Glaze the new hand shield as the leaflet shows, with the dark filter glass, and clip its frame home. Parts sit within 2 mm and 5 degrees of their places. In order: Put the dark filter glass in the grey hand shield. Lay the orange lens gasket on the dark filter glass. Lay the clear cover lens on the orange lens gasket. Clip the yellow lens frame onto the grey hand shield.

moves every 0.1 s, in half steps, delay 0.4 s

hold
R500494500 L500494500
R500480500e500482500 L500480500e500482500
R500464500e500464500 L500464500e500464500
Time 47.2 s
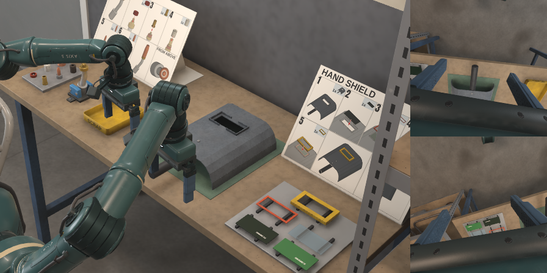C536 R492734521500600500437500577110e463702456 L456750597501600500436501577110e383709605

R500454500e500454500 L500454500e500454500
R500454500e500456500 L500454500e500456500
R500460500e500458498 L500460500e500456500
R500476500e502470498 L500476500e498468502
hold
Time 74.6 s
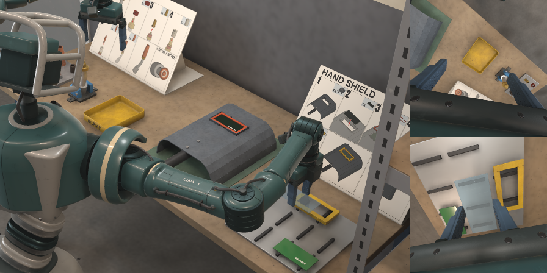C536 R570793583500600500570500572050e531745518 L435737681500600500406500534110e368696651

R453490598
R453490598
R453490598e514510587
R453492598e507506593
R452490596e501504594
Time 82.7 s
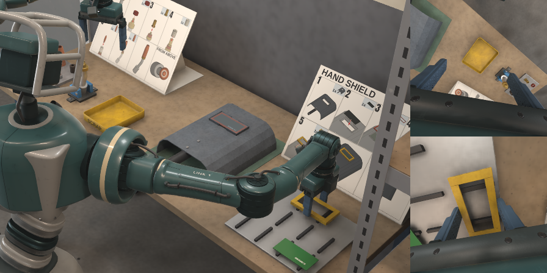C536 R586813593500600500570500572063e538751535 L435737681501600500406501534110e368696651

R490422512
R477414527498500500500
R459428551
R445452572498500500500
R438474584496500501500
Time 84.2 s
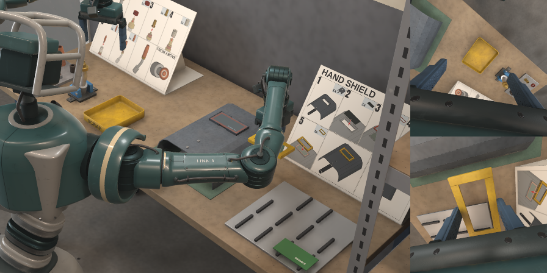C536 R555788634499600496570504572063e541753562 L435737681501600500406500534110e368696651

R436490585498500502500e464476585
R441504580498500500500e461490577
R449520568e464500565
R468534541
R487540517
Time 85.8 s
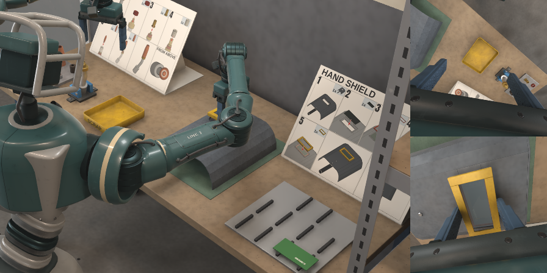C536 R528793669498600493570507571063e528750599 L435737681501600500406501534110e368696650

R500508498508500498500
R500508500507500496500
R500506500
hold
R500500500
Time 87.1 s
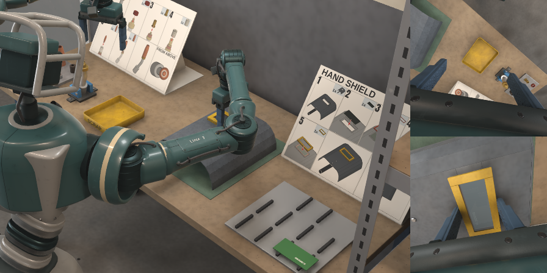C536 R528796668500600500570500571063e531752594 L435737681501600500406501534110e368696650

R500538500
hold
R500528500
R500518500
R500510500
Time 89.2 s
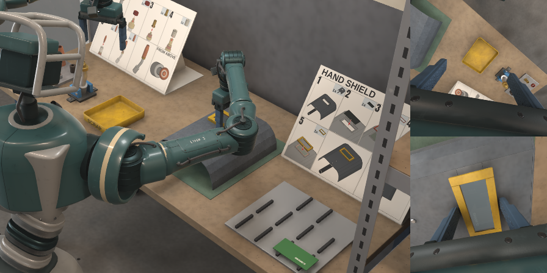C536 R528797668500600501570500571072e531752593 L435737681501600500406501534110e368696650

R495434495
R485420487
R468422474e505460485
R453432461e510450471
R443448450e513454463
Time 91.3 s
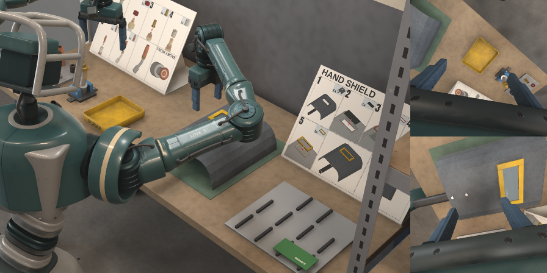C536 R511769654500600500570500571078e534736585 L435737681501600500406501534110e368696651

done
